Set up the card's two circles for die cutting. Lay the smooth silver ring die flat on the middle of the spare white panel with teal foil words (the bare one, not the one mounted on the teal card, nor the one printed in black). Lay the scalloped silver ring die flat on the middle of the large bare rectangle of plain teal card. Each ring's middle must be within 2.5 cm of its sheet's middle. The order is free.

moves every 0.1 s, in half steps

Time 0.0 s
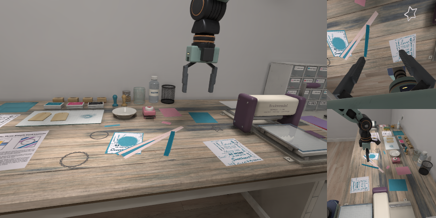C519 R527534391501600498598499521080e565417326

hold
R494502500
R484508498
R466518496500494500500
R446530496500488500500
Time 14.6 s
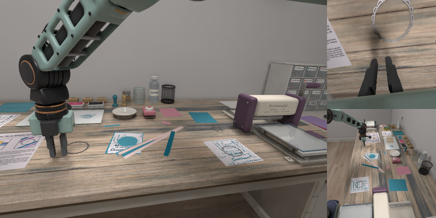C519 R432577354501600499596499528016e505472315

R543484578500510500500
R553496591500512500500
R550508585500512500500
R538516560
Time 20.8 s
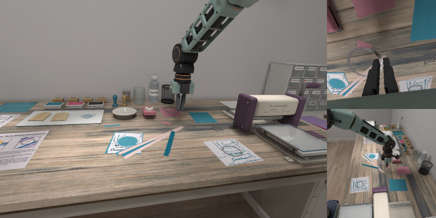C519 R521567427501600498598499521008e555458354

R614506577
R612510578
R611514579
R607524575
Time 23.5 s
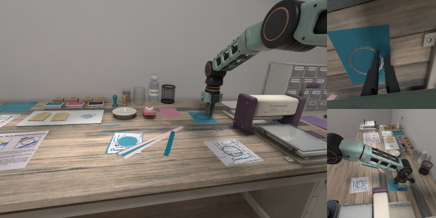C519 R557581452501600498598499521011e574486366

R504422493500500500540
R505396487500500500540
R505386476500500500540
R505394468500500500540
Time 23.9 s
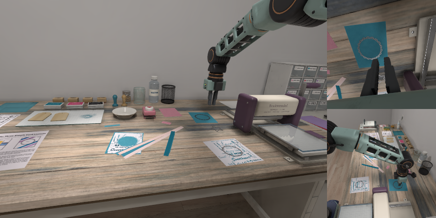C519 R558564450501600499598499521017e575472364

R507414463500500500540
R505442468500500500540
R504462475500500500530
hold
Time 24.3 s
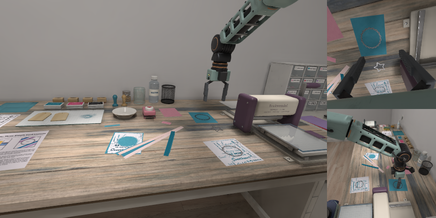C519 R559555445501600499598499521080e576457360

hold
hold
hold
hold
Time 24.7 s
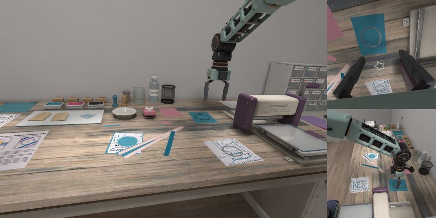C519 R559554444501600499598499521080e576456359

hold
hold
hold
hold
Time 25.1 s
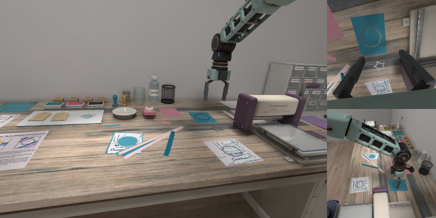C519 R559554444501600499598499521080e576456359

done
